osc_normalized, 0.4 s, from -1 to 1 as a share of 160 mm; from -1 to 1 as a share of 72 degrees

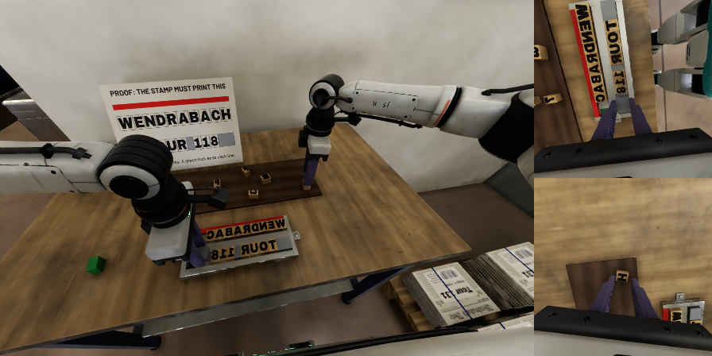R 532 -188 59, 0 1 -100, -98 19 1, 37. L 326 121 62, 0 0 -100, -100 -6 0, 29. Base. Camera 150 -11 465, 69 -9 -72, -12 -99 0

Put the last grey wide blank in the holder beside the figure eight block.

[0.011, -0.026, -0.013, -0.003, -0.004, -0.006, 0.42, -0.003, 0.002, 0.001, 0.001, -0.001, -0.003, 0.64, 0.000, 0.000, 0.000]
